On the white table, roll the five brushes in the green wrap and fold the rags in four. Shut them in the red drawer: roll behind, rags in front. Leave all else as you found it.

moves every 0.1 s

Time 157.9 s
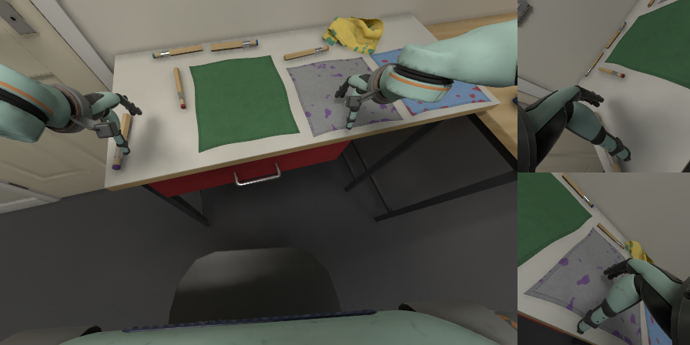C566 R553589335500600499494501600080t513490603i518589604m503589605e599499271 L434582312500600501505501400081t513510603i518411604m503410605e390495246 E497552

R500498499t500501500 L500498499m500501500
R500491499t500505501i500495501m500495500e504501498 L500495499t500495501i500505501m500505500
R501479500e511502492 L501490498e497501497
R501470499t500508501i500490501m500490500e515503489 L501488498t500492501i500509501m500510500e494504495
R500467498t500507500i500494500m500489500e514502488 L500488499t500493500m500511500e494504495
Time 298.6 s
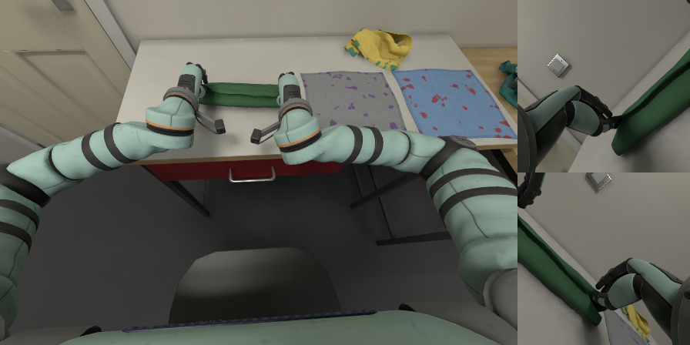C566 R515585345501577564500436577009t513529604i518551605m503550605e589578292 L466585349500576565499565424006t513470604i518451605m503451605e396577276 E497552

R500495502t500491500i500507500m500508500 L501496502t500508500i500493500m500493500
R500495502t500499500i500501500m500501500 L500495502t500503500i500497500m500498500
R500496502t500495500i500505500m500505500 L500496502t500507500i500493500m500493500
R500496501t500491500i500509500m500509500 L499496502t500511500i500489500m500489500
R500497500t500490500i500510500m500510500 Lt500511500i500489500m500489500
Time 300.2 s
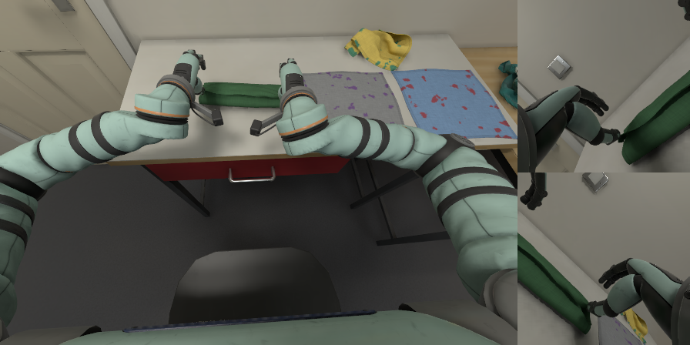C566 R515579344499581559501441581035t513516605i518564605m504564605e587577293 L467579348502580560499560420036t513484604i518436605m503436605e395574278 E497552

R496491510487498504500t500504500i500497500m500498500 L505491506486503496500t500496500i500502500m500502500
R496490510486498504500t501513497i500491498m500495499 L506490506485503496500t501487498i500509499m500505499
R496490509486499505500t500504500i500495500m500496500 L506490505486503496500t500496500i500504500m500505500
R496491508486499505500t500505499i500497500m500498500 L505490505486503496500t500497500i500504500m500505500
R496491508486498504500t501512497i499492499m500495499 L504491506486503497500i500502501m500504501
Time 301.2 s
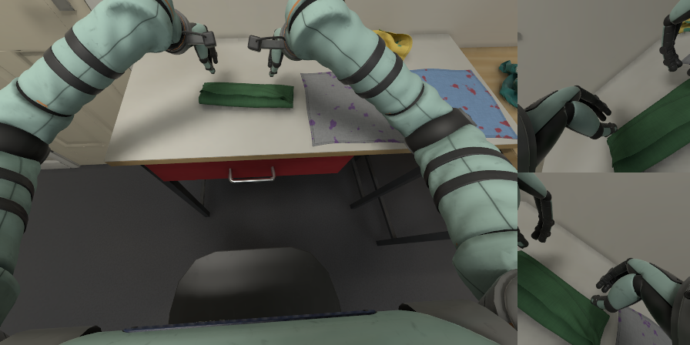C566 R508577356478597509504492600013t513527604i517551605m504554605e580568300 L473577357522597509498510400014t513474605i518448605m503448606e403561289 E497552

R491505515487500507500t500504500i500496500m500495500 L506505513486500494500i500504499m500503499
R491505516487500507500t500504500i500495500m500495500 L505505513486500493500t501490497i500506498m500504498
R491505516487499508500t500503500i500495500m500495500 L505505513486500493500t500498500i500502500m500503500
R492505515488500507500t500504500i500495500m500495500 L505504512488500494500t500496500i500502501m500504501
R496503509492500504500t500504500i500495500m500495500 L503502506493500497500t499499501i500501501m500503501
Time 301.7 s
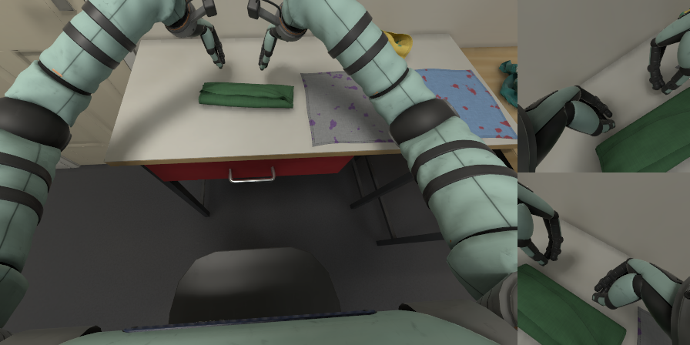C566 R503581364466593485503517598001t513532604i517545606m504546605e572566303 L477580363533593484497484401003t513468604i518452605m503453606e412559293 E497552

Rt500504500m500495500 L501499501498500499500t499496500i500504500m500505500
R500498498t500504500 Lt500496500i500505500
Rt500505498i500494498m500498499 Li500505500m500503500
Rt501510496i499491497m500497498 L500499498500500500500t501496498i500503499m500501499
R500501498497500500500t501506497i500495498m500500499 L501501498496500500500t500498499i500501499m500499499
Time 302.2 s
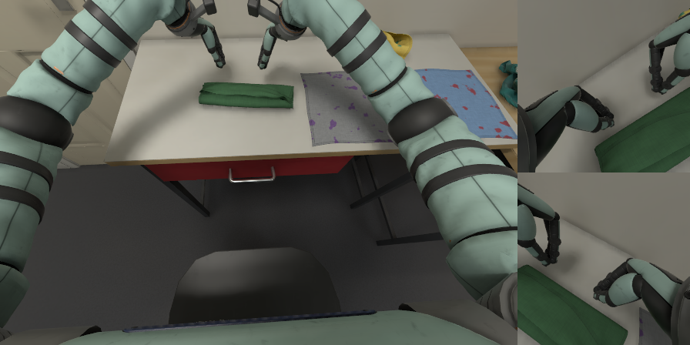C566 R503581364466592483502518598000t512535604i517541605m504542604e571565303 L477580363534593483497482402000t513464604i518456606m503458605e413558294 E497552

R500503496493500500500t501501499i500500499m500502500 L502503498493500500500t500500499i500500499
R499504496491500501500t501493501i500510501m500510501 L503504497492500501500t500507500i500494500m500492500
R499504496491500501500t501498501i500508502m500504501 L503504495491500501500t500504500i500497500m500496500
R499504496491500500500t501494500i500511500m500508500 L502503495491500500500t500508500i500492500m500492500
R499504496491500500500t500499500i500504499m500501500 L502504496491500500500t500504500i500497500m500497500
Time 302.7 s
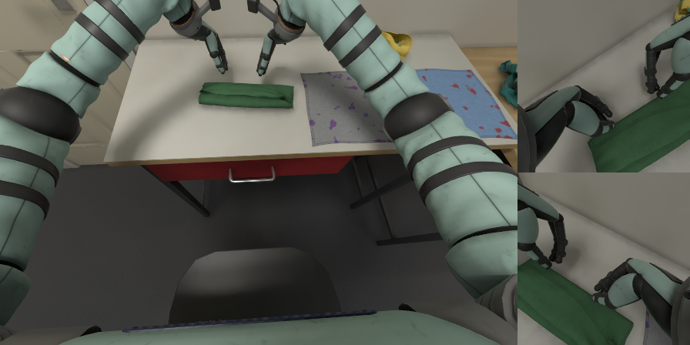C566 R502585362465588468502535594006t513530604i517548606m504549605e568564304 L478583362533588467497466406008t512471604i518450605m503450605e417556296 E497552

R499504497491500500500t500494500i500508499m500506500 L502504496491500500500t500508500i500493500m500492500
R500504497491500500500t500499500i500503499m500501500 L503504496491500500500t500503500i500497500m500497500
R499504496491500500500t500493500i500507500m500506500 L504505496491500501500t500508500i500493500m500493500
R499504495492500500500t500489500i500510500m500510500 L503504495492500501500t500510500i500490500m500491500
R500501492495501500500t500489500i500511500m500511500 L502502492495500500500
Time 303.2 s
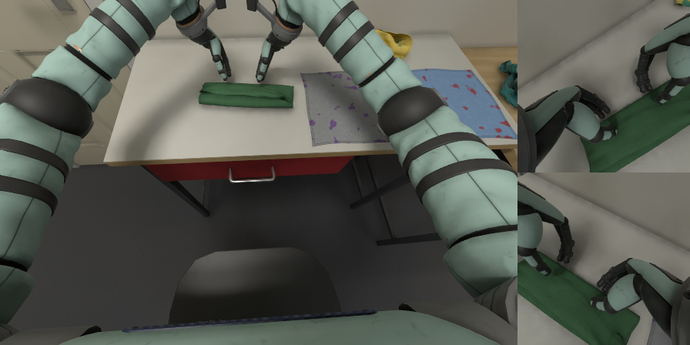C566 R501588359465581454502550587025t513521605i518558605m504558605e565562305 L479586359533582453498451413028t512481604i518440605m503440605e423554298 E497552

R500499489 L500500489
R500499487i500503500m500503500 L499499488
R501499487 L500499488
R501496490 L500497490
R500494493 L500494492
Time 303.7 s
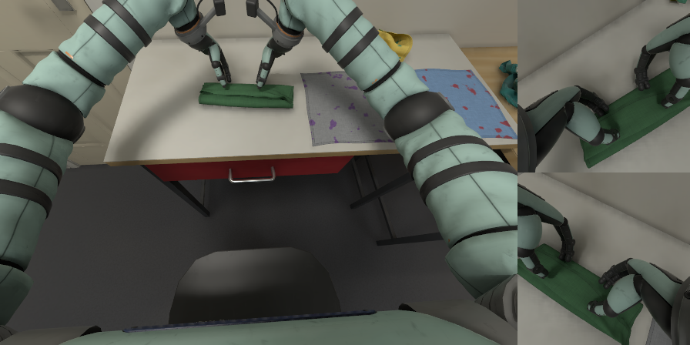C566 R502587354464581454503550586034t513516604i518563605m504563605e568563304 L479586354533582453498451413035t512485604i518437605m503437605e419556297 E497552

R500494494 L500493493
R500494493 L499492493
R499494493 L499493493
R500494493 L500494493
R501494493 L500494494
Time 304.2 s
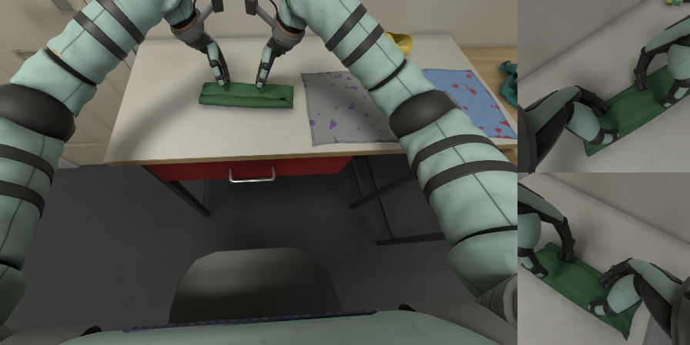C566 R501585351464581454503550586034t513516604i518563605m504563605e570562304 L479583351533582453498451413036t512485604i518437605m503437605e416555296 E497552

R501494494 L500494494
hold
R500497498
R500498498 L500498498
hold
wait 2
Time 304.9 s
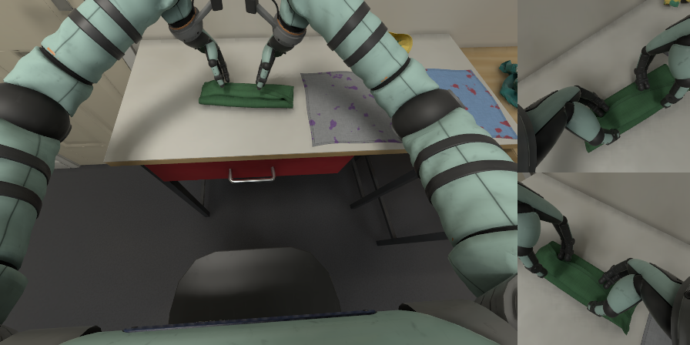C566 R502584350464581454503550586034t513516604i518563605m504563605e571562304 L479582350533582453498451413036t512485604i518437605m503437605e415554296 E497552

R500498497 L500498496
R501498495 L500498494
R501498494 L500498493
R500498494 L500498493
R500498493501500500500 L500498493501500500500
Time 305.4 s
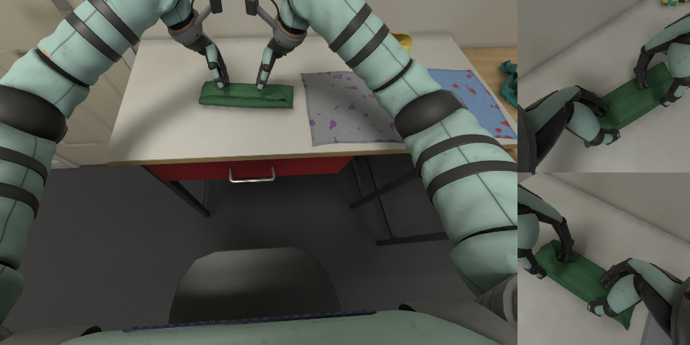C566 R502584348464581454503550586034t513516604i518563605m504563605e572562304 L479582348533582453498451413036t512485604i518437605m503437605e413555295 E497552

R500498492 L500498493
R500499492501499500500 L500498493501500500500
R500499492502499500500 L500499492502500500500
R500499492 L499499492
R499498492501500500500 L499499492502500500500
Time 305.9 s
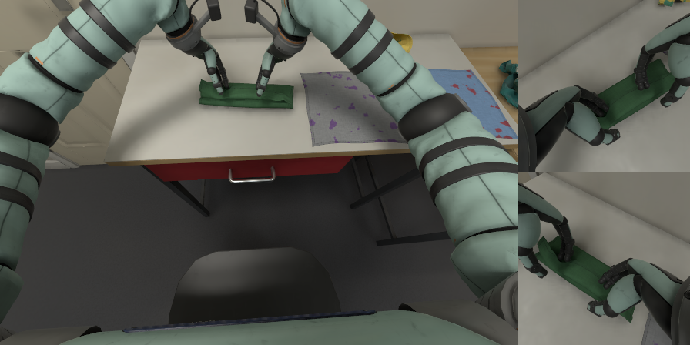C566 R501584344465583456502548588034t513516604i518563605m504563605e575563303 L479582344533583455498453412035t512485604i518437605m503437605e410556293 E497552

R499499492503500500500 L500499492503500500500
R500500492504500500500 L500500492504500500500
R501501492504500500500 L500500492504500500500
R500501492504500500500 L500500492504500500500
L500500495
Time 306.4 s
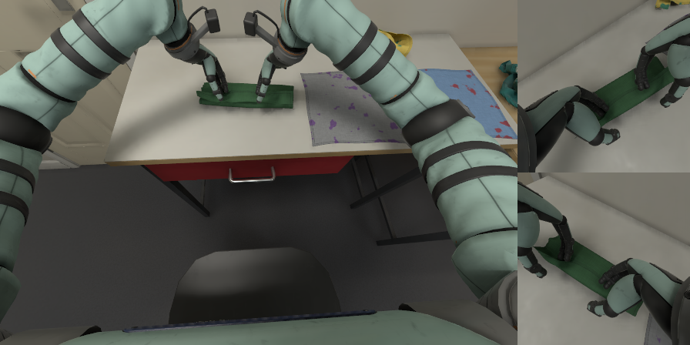C566 R501585341465585462502542591034t513516604i518563605m504563605e577565302 L479583341533586462498460408035t512485604i518437605m503437605e406557291 E497552

R500498498501500500500
hold
hold
R500502495503500500500 L500502496503500500500
R500505492507500500500 L500505492507500500500
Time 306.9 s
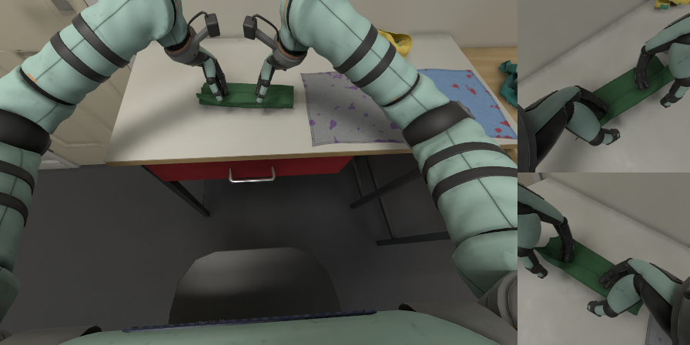C566 R501586340465586464502539592034t513516604i518563605m504563605e578566301 L479584340533587463498462408036t512485604i518436605m503437605e405558290 E497552

R500505491508500500500 L500505490508501499500
R499504490508500500500 L500504490508500499500
R499505491507500500500e501513495 L500505491507500500500
R500506492506500499500e500513494 L500506492506500500500
R500507493505500499500e501512494 L500506493505500500500
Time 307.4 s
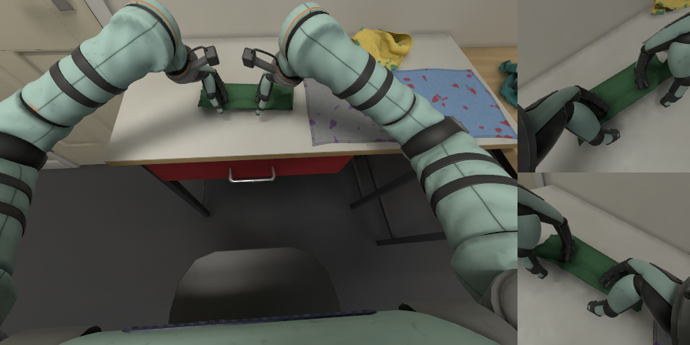C566 R501589336465591477502526597034t513516604i518563605m504563605e580572299 L479588336533591476497476403035t512485604i518437605m503437605e401564286 E497552

R500507492505500500500e502510494 L500506493505500500500
R499505491504500500500 L501505492504500500500m500500501
R499504492502500500500 L500505492503500500500
R499505493501500500500 L500505493
R499506493501500500500m499502501 L500505493500500500500m500498501
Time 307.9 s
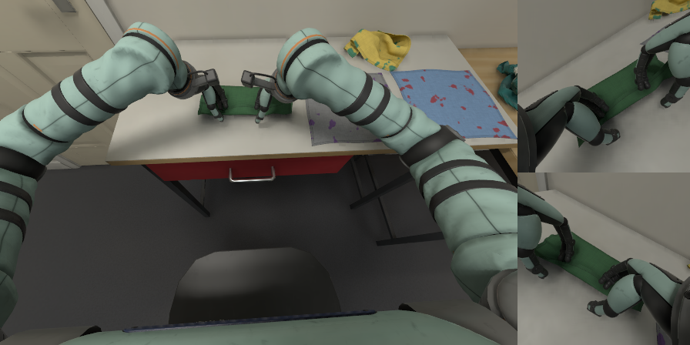C565 R501591333465592484503518598033t513516604i518563605m504561604e581575298 L478590333533593484498484401034t512485604i518437605m504439605e398567284 E497552

R500505492 L500505492500501500500m500496501
R500504491m499505502 L500504491
R500499490 L499498491
R500496489 L499497490m499500500
R500496492 Lm500501500
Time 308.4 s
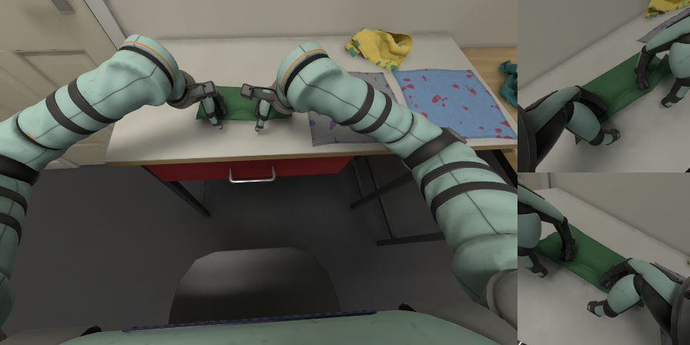C566 R501592328465592485503517598035t513516604i518563605m503564606e583576296 L478591328533593484497484401036t512485604i518437605m503436606e396567281 E497552

Rm500499500 L500498497
Rm500499499
hold
hold
hold
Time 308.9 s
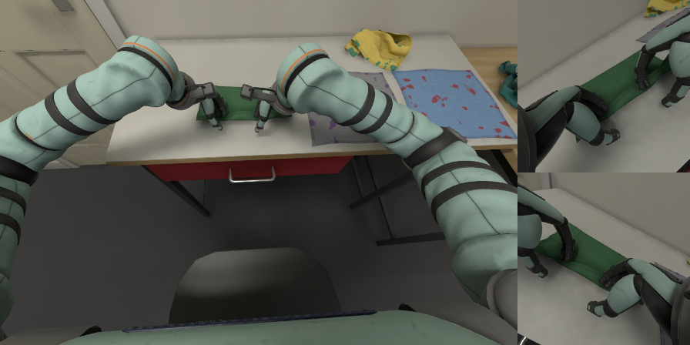C566 R501592328465592484503518598035t513516604i518563605m503563605e583575296 L478591328533593484497484401036t512485604i518437605m504437606e396567281 E497552

R501498497 L500498497
R501497495 L500497495
R501498493 L500497493
R500499492 L500498491
R500499492 L500498491
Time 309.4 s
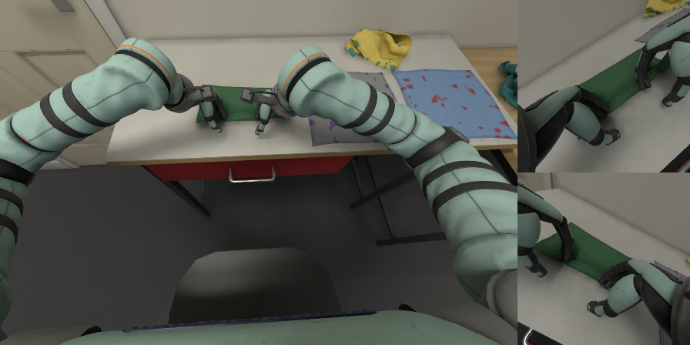C566 R501592325465592484503518598035t513516604i518563605m503563605e583575296 L478591325533593484497484401036t512485604i518437605m504437606e395567281 E497552

R500498492 L500498491
R500498492 L500498491
R500498491 L501498490e499504499
R500496490 L501496490
R500495489 L501494490
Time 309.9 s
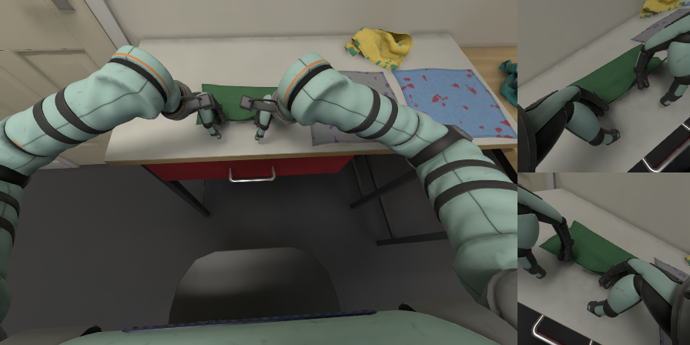C566 R501591321465592484503518598035t513516604i518563605m503563605e584574296 L478590320533593484497484401036t512485604i518437605m504437606e394567280 E497552

R500493489 L500493490
R499493489 L500494490
hold
R500498498 L500498498
hold
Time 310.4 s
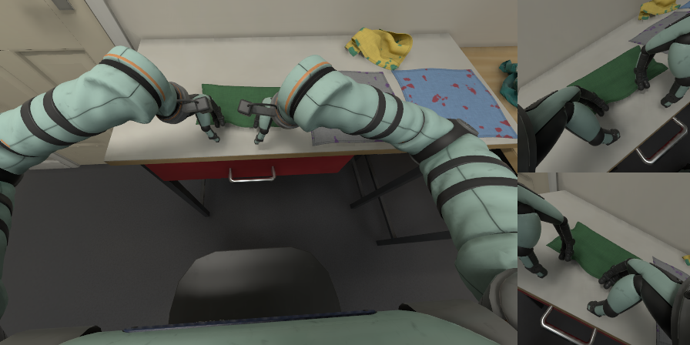C566 R500589317465592484503518598035t513516604i518563605m503563605e584572297 L478588317533593484497484401036t512485604i518437605m504437606e393565280 E497552

hold
hold
R500498498
R501493500e499501500 L500494500
R502485503 L500487503
R503481504 L500482505
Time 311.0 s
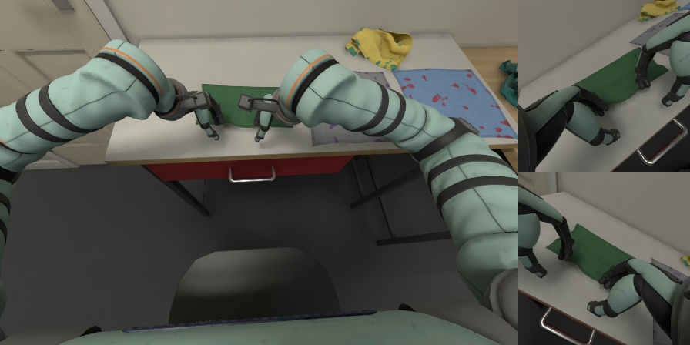C566 R501587318465592484503518598035t513516604i518563605m503563605e584570298 L478586318533593484497484401036t512485604i518437605m504437606e393563281 E497552

R503480504 L501480505
R504483509502500499500t500494500i500506500m500505500 L502483510502500500500t500505500i500495500m500494499
R504490518504500498500 L501490517504500502500
R504494523505500497500m500505500 L501495521506500503500t500505500i500495500m500495500
R504495524506500497500t500492500i500507500m500508500e495507499 L501496523507500502500t501508500i500493500m500493500
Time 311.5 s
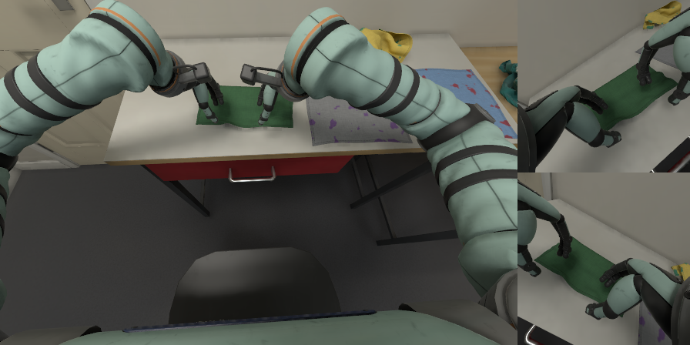C566 R503580326468594488503513599045t513511604i518568605m503568605e584565300 L478579326531594488497489401045t512489604i518432605m504431605e395559284 E497552

R504495524507500497500t500496500i500504500m500504500 L501496523507500502500t501505500i500496500m500496500
R504496523507500497500t500492500i500508500m500508500 L500495523507500503500t500509500i500492500m500492500e511507505
R504496523507499497500t500497500i500503500m500503500 L499494523507500503500t500503500i499497500m500498500
R503496524507499497500t500492500i500507500m500507500 L499495524507500502500t500507500i499493500m500493500
R502497518506500498500t500489500i500508500m500510500 L500496519506500502500t500510500i500490500m500490500
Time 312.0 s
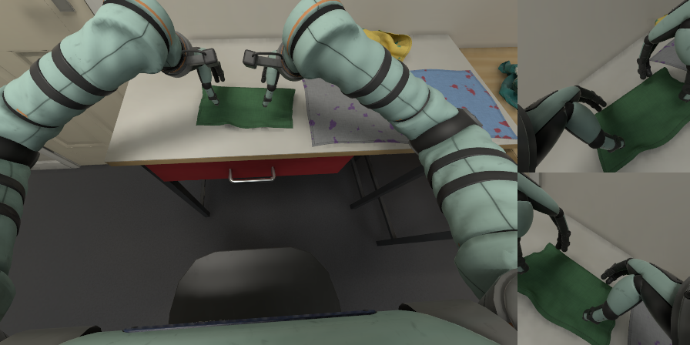C566 R505579341474596499502501600061t512502605i518576605m503576605e581568300 L478578340527596499497500400061t513497604i518424605m503424605e400561287 E497552

R501498508i500508500
Ri500506500 L500498500
Li500499500
hold
R500503502m500501500 L501504502t500501500m500499500
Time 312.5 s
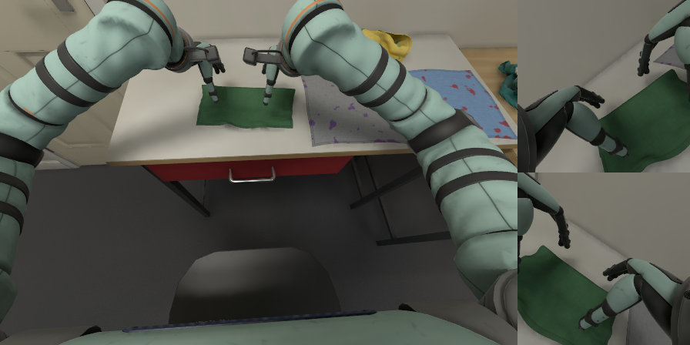C566 R505579343474597502502498600080t512493604i518586605m503585605e581568300 L477578342525597502497503400080t512507604i518414605m503415605e401561287 E497552

R500512508 L501513508
R500519512t500499500i500501500 L501520512499500500500i500499500m500499500
R499522512499500500500 L502522513
R499519508 L502518510
R500511502 L500510504
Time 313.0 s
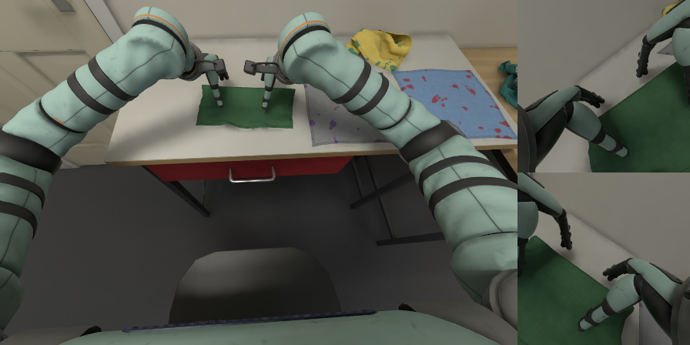C566 R505589348474597501502500600080t512492604i518586605m503586605e580574298 L478588348526597501497502400081t512508604i518414605m503414605e404567287 E497552

R500505498 L500505499
R500504498 L500505498
R501504498 L500505499
R500504499 L500505499
R500504499 L500505499
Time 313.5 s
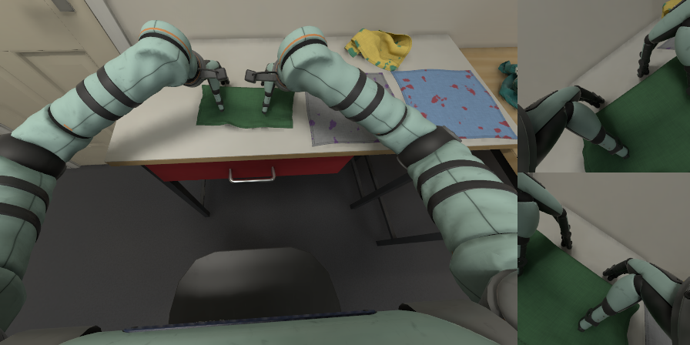C566 R505592348474597501502499600080t512492604i518586605m503586605e580576297 L478592349526597501497502400081t512508604i518414605m503414605e404570286 E497552

R500505499 L500504499
R500504499 L500502498
L500500498
hold
R501498499
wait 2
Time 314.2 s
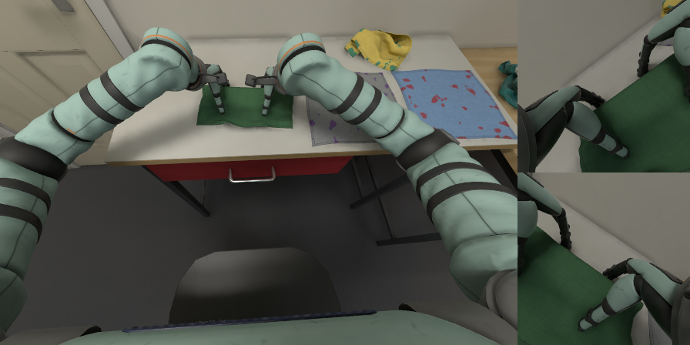C566 R505594349474597501502499600080t512492604i518586605m503586605e581577296 L478594348526597501497502400081t512508604i518414605m503414605e404571285 E497552

Rt500502500i500499500m500498500 Lt500498500i500501500m500502500
Rt500503501m500499500 Lt500495501
Rt500508502i500497501m500497500 Lt500491502i500503501m500503500
Rt500499500i500503499m500499500 Lt500499500i500497499m500501500
Rt500503501i500501500m500497500 Lt500500499i500497499m500502500
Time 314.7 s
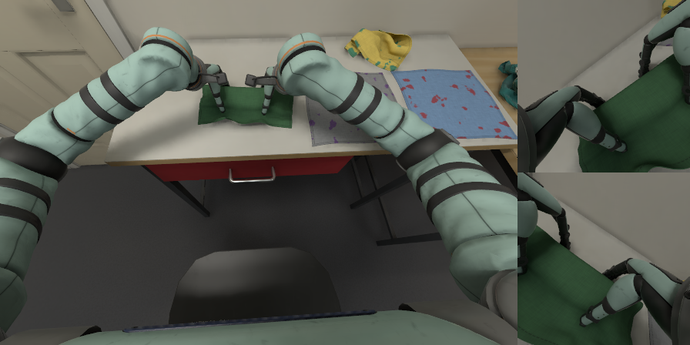C566 R505594349474597501502499600075t512496605i518582606m503584605e581577296 L478593348526597501497502400073t513502605i518418606m503416605e404571285 E497552

Rt500498499i500503499 Lt500502499i500499499
Rt500501499i500500499 Li500500499
Ri500500499 Li500499499
Ri500501499
Li500497498
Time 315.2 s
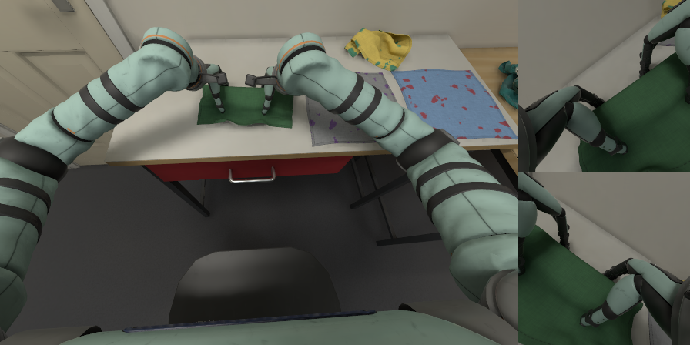C566 R505594349474597501502499600071t512497604i517579607m503582605e581577296 L478593348526597501497502400072t513504604i518421607m503417605e404571285 E497552

Rt500502500m500498500 Lt500497500i500493498m500501500
Rt500504500i500506498m500499500 Lt500492501i500496499m500503500
Rt500509501i500503499m500497500 Lt500487501i500501500m500505500
Rt501514501i500498500m500495500 Lt500485501i500505501m500506500
Rt501515501i500495501m500494500 Lt500504499i500498498m500500501
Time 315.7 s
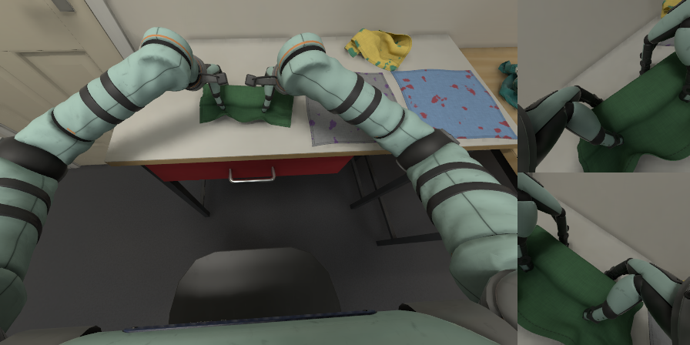C566 R505594349474597501502499600058t513507605i517577607m503578605e581577296 L478593348526597501497502400055t513491606i517424608m503423605e404571285 E497552

Rt500510500i500497500 L500499499i500494498m500498500
Ri500499499m500496500 Lt500507499i500497498m500499500
Rt500502499i500500498m500496500 Lt500499500i500495499m500501500
Rt500500499 Lt500491500i500496499m500503500
Rt500499500 Lt500486500i500499500m500505500
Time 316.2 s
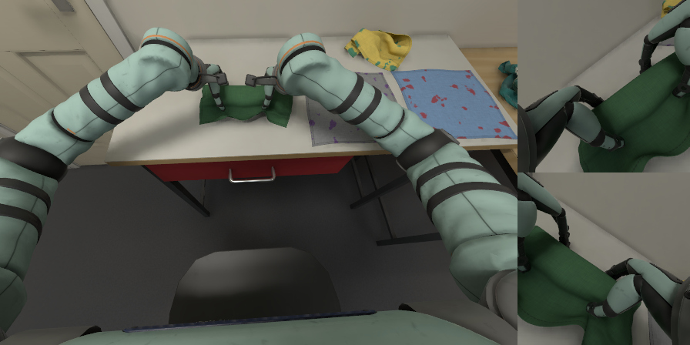C566 R505594349474597501502499600047t513513604i517573607m503572605e581577296 L478594348526597501497502400062t513494605i517419607m504422605e404571285 E497552

Rt500499500m500498500 Lt501486500i500504501m500506500
Rt500497500m500499500 Lt501488499i500506501m500507500
Rt500494500m500502500 Li500506500m500507500
Rt500492500i500501499m500503500 Lt500497499i500503499m500507500
Rm500503500 Lt500499500i500500499
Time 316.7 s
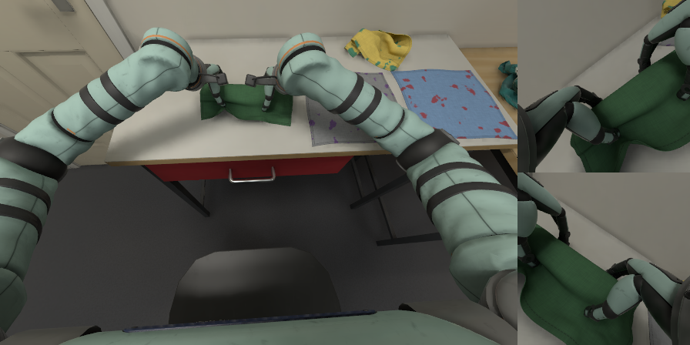C566 R505594349474597501502499600055t513506605i517575606m503574605e581577296 L478593348526597502497502400045t513484604i517426607m504427605e404571285 E497552

Lt499501500i500498499
Rt500501500i500498500m500499500
Rt500504500i500497500 Lt500502500i500500499m500503500
Rt500502500m500498500 Lt500506500i500498499m500501500
Rt500502500 Li500501499
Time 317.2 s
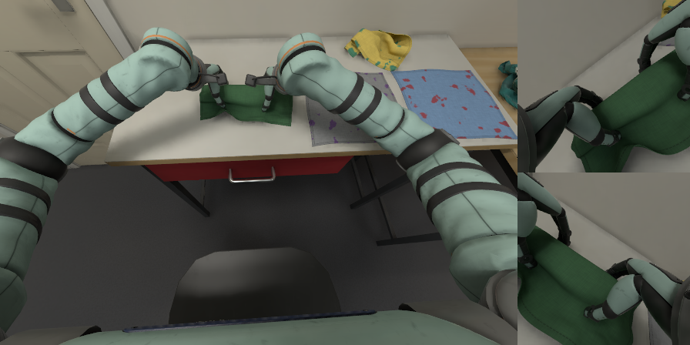C566 R505594349474597501502499600053t513507605i517573605m503573605e581577296 L478593348525597502497502400050t513489604i517424606m504428605e404571285 E497552

Rt500507500i500494500m500497500 Li500503500
Rt500512499i500491500m500495499 Li500504500
Rt500514499i500490500m500494500 Lt500499500i500505500m500503500
Rt501513498i500490499m500494499
Rt501512498i500490499m500494499 Lt500495500i500504500m500505500
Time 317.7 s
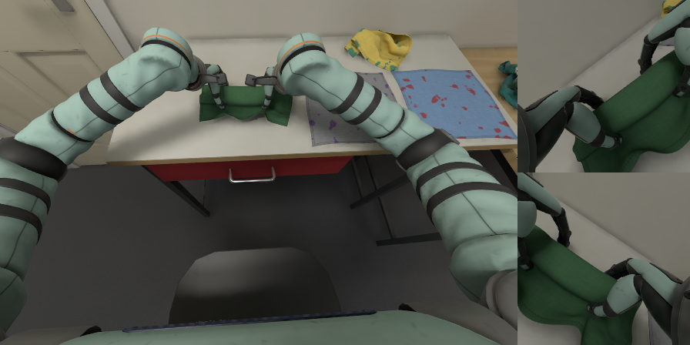C566 R505594349474597501502499600040t513514604i517568605m503568605e581577296 L478593348526597502497502400051t513492604i517428605m504428605e404571285 E497552

Rt501512498i500490499m500494499 Lt500499500i501500500
Ri500490499
Ri500492499m500496500 Li500499500m499505500
Rt499501501i500495500m500498501
Rt499498501 Lm500505500
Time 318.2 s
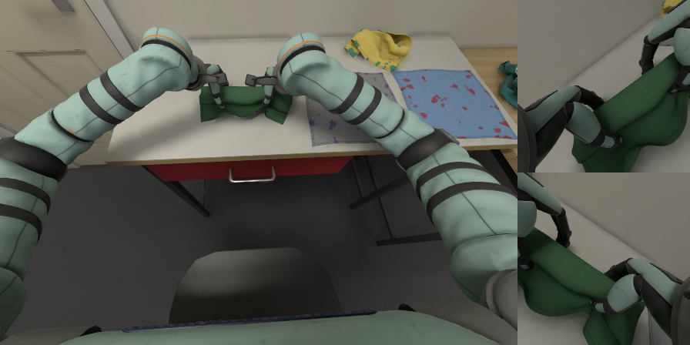C566 R505594349474597501502499600027t514522604i518561605m503562605e581577296 L478593348526597502497502400049t513492604i518429605m503432605e404571285 E497552

Rt499498501m500498501 L500499499t500496500i500502500m500501500
Rt499501500i500496500 Lt500490500i500506500m500502500
Rm500498500 Lt501485499i500510499m500504499
Lt501485498i500510499m500505499
Rt500501500 Lt501487498i500509499m500507499
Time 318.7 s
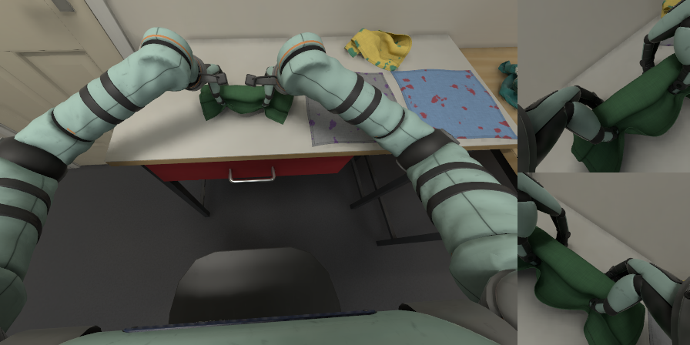C566 R505594349474597501502499600026t513521604i518559606m503560605e581577296 L478594348526597501497502400029t514479603i518437605m504436605e404571285 E497552

Rm500498500 Lt500493499
Lt499501501i500502500
Lt499503501m500502500
Lm500503500
Lt499500500i500501500
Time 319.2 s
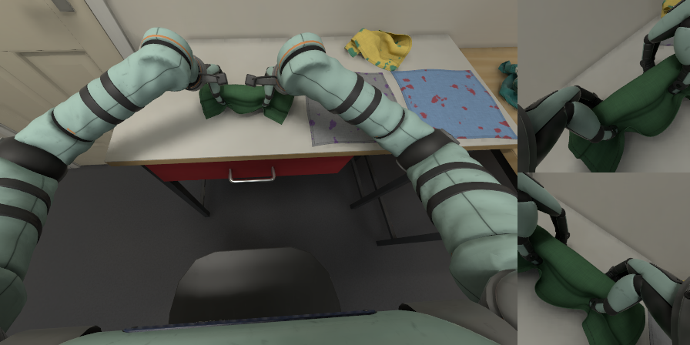C566 R505594349474597501502499600025t513521604i518558605m503558605e581577296 L478594348526597501497502400026t513479604i518440605m504441605e404571285 E497552

hold
Lt499500500
Lt500501500
Li500499500m500501500
R500496499 L500496500
R500492499 L500493500t500501500
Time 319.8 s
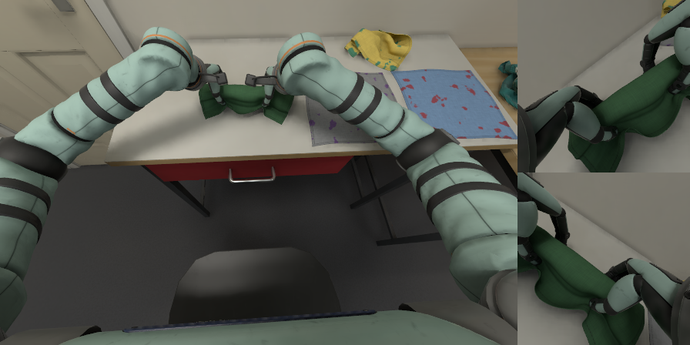C566 R505594349474597501502499600025t513521604i518558605m503558605e581577296 L478593349526597501497502400027t513480604i518440605m504441605e404571285 E497552

R500490500 L500491500
R500490500 L500490500
R501489500 L500490500
R501489501 L500489500
R501488503502500500500 L500488502502500500500
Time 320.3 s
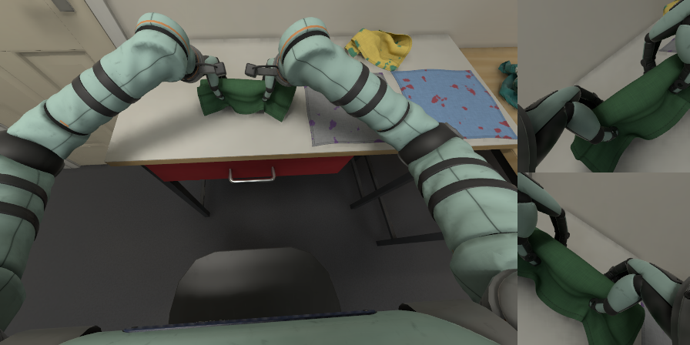C566 R505589349474597501502499600025t513521604i518558605m503558605e580574298 L478589349526597501497502400027t513481604i518439605m504442605e404568287 E497552

R500488506505500500500 L500488505504500500500
R500488507506500500500 L501487507506500500500
R500488507506500500500 L501487507507500500500
R500488508507500500500 L501487507507500499500
R500488508507500500500 L501486508507500499500
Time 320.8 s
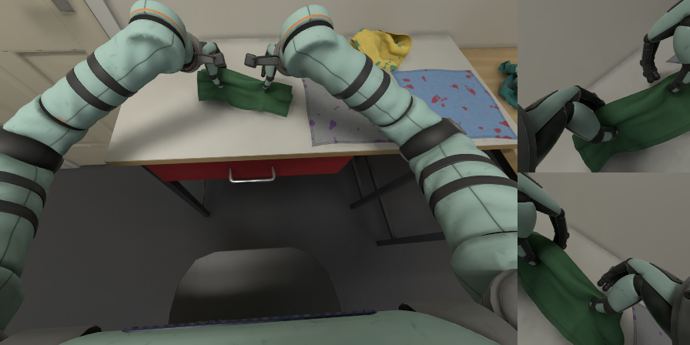C566 R505583354474596511502489599024t513521604i518557605m503558605e580572299 L478583354526596511497513401028t513481604i518439605m504442605e404567287 E497552

R501488507507500500500t500494500i500506500m500506500 L501486508507500500500
R501488507507500500500 L501487507507500500500
R501490505505500500500t500495500 L501491504505500500500
Lt500504500i500497500m500494500
hold
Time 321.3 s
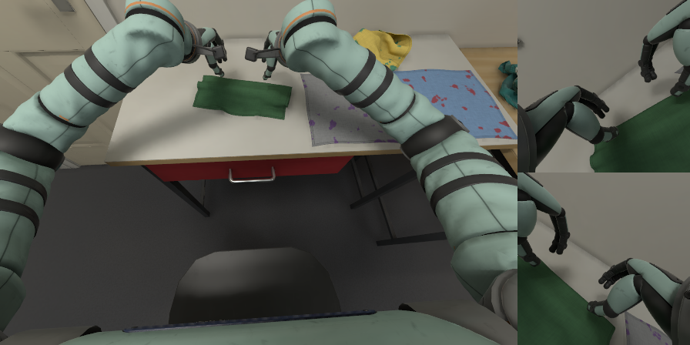C566 R505578358474594520502480598036t513515604i518563605m503564605e580571299 L478578357526594520497522403029t513481604i518439605m504441605e405566288 E497552

hold
L500498499
hold
Lt500502500i500499500
L495498500501504501500t500504500i500497500m500497500
L488498501502510503500t500502500i500499500m500499500
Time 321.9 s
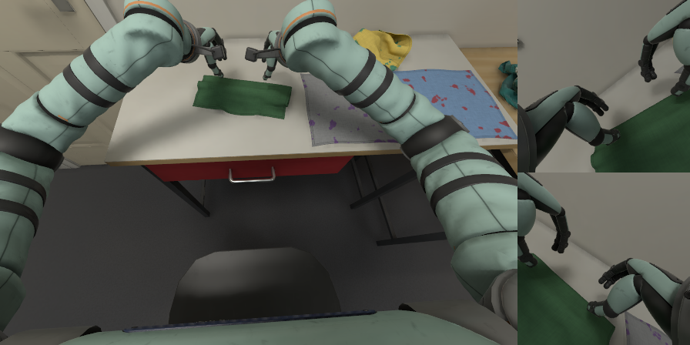C566 R505578358474594520502480598036t513515604i518563605m503564605e580571299 L477578358526594520494523403038t512486604i518436605m504435605e404566288 E497552

L484498501503514505500t500505500i500495500m500495500
L482496500503516505500t500501500i500499500m500499500
L482496500503516504500t500506500i500494500m500494500
L482496500503516504500t500501500i500499500m500498500
L483496501503516505500t500506500i500495500m500495500
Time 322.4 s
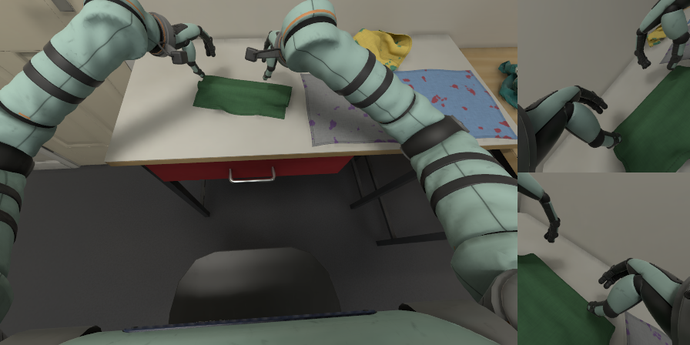C566 R505578358474594520502480598036t513515604i518563605m503564605e580571299 L468577358523595518465526410048t512491604i518430605m504430605e396564283 E497552

L483497501504516505500t500503500i500499500m500498500
L485499502504515503500t501505500i500495500m500495500
L489502502503515499500t501502500i500499500m500498500
L492505503503515497500t500504500i500495500m500496500
L492505504504515497500t500502500i500499500m500499500
